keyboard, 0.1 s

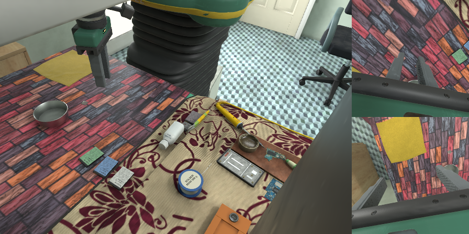R -392 232 678, 0 100 0, 82 0 -57, 110. L -172 372 528, 1 100 0, -10 0 -100, 29. Camera 478, 4 69 72, 100 -5 0

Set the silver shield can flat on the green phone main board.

L> a20 f10 w8 e3
